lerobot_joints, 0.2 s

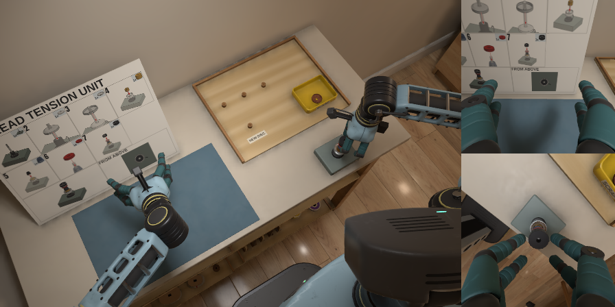R joints 49 81 -53 131 -97 91 -85, 357 -297 102, 0 0 -100, 68 -73 0, 34, tips 18 -25 131, 19 25 131, -19 25 131, -19 -25 131. L joints 72 69 -87 132 -159 66 -10, 530 222 151, 82 0 -57, 0 -100 0, 112, tips 19 66 131, 19 -66 131, -19 -66 131, -19 66 131. Torso joints 624. Base. Camera 109 214 1062, 36 -21 -91, -50 -86 0
{"right_j1.pos": 49.1, "right_j2.pos": 81.0, "right_j3.pos": -53.4, "right_j4.pos": 130.9, "right_j5.pos": -97.0, "right_j6.pos": 90.7, "right_j7.pos": -85.2, "right_grip.pos": 31, "right_thumb_x.pos": 18.3, "right_thumb_y.pos": -25.0, "right_thumb_z.pos": 131.3, "right_index_x.pos": 18.6, "right_index_y.pos": 25.5, "right_index_z.pos": 131.4, "right_middle_x.pos": -18.6, "right_middle_y.pos": 24.8, "right_middle_z.pos": 130.9, "right_ring_x.pos": -18.6, "right_ring_y.pos": -24.8, "right_ring_z.pos": 131.1, "left_j1.pos": 71.7, "left_j2.pos": 68.6, "left_j3.pos": -86.7, "left_j4.pos": 132.3, "left_j5.pos": -159.0, "left_j6.pos": 65.8, "left_j7.pos": -10.3, "left_grip.pos": 100, "left_thumb_x.pos": 18.5, "left_thumb_y.pos": 66.1, "left_thumb_z.pos": 131.1, "left_index_x.pos": 18.6, "left_index_y.pos": -66.1, "left_index_z.pos": 131.0, "left_middle_x.pos": -18.6, "left_middle_y.pos": -66.1, "left_middle_z.pos": 131.0, "left_ring_x.pos": -18.6, "left_ring_y.pos": 66.1, "left_ring_z.pos": 131.0, "t1.pos": 623.6, "forward.pos": 0.0, "left.pos": 0.0, "turn_left.pos": 0.0}

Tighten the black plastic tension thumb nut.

{"right_j1.pos": 49.6, "right_j2.pos": 79.9, "right_j3.pos": -53.3, "right_j4.pos": 128.0, "right_j5.pos": -97.1, "right_j6.pos": 91.4, "right_j7.pos": -124.3, "right_grip.pos": 30, "right_thumb_x.pos": 18.3, "right_thumb_y.pos": -25.3, "right_thumb_z.pos": 131.3, "right_index_x.pos": 18.6, "right_index_y.pos": 25.8, "right_index_z.pos": 131.4, "right_middle_x.pos": -18.6, "right_middle_y.pos": 24.5, "right_middle_z.pos": 131.1, "right_ring_x.pos": -18.6, "right_ring_y.pos": -24.2, "right_ring_z.pos": 131.0, "left_j1.pos": 71.6, "left_j2.pos": 68.6, "left_j3.pos": -86.8, "left_j4.pos": 132.2, "left_j5.pos": -159.0, "left_j6.pos": 65.8, "left_j7.pos": -10.3, "left_grip.pos": 100, "left_thumb_x.pos": 18.5, "left_thumb_y.pos": 66.1, "left_thumb_z.pos": 131.1, "left_index_x.pos": 18.6, "left_index_y.pos": -66.1, "left_index_z.pos": 131.0, "left_middle_x.pos": -18.6, "left_middle_y.pos": -66.1, "left_middle_z.pos": 131.0, "left_ring_x.pos": -18.6, "left_ring_y.pos": 66.1, "left_ring_z.pos": 131.0, "t1.pos": 624.0, "forward.pos": 0.0, "left.pos": 0.0, "turn_left.pos": 0.0}
